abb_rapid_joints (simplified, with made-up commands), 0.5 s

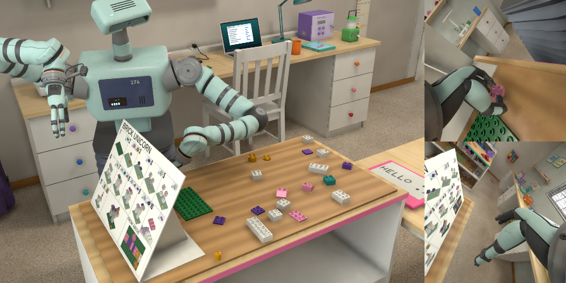R joints 134 74 -94 116 -119 87 -132, 516 -153 332, 3 0 -100, 100 0 3, 81, tips 13 -10 103, 18 89 104, 3 89 105. L joints 42 56 -41 122 104 -77 -13, 385 116 22, -1 -2 -100, 5 100 -2, 14, tips 14 -21 90, 15 -58 92, 5 -37 60. Torso joints 172. Base. Camera 1622 111 797, -89 12 -45, 15 99 -4
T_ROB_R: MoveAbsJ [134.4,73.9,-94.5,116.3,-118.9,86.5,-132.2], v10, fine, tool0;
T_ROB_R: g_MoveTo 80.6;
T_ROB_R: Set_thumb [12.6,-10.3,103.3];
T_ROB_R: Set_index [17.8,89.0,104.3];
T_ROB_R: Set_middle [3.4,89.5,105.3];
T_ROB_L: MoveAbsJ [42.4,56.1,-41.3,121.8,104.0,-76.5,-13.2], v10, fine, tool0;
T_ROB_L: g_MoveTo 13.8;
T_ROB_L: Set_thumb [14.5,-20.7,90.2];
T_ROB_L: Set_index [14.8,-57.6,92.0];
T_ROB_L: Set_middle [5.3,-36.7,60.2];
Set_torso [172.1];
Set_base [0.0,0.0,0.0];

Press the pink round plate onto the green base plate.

T_ROB_R: Set_thumb [12.6,-10.2,103.3];
T_ROB_L: MoveAbsJ [43.9,57.4,-40.8,122.9,106.0,-77.1,-11.8], v30, fine, tool0;
T_ROB_L: g_MoveTo 0.7;
T_ROB_L: Set_thumb [14.4,-23.3,88.9];
T_ROB_L: Set_index [15.4,-51.6,90.1];
T_ROB_L: Set_middle [5.3,-36.7,55.3];
